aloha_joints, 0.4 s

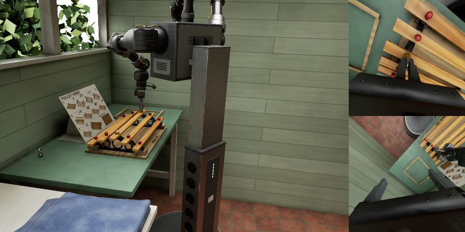R joints -21 146 38 117 -63 45 159, 428 -318 562, 0 0 -100, 0 100 0, 110. L joints 86 -12 -123 79 -58 2 -128, 464 -43 137, 1 0 -100, -75 66 -1, 8. Torso joints 935. Base. Camera -945 1123 642, 66 -69 -30, -72 -69 3
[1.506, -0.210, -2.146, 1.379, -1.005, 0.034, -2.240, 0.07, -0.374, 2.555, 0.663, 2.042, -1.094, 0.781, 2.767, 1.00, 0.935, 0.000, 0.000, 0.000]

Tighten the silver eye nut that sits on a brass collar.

[1.506, -0.211, -2.146, 1.377, -1.006, 0.035, -2.240, 0.43, -0.374, 2.554, 0.663, 2.042, -1.093, 0.780, 2.767, 1.00, 0.935, 0.000, 0.000, -0.001]
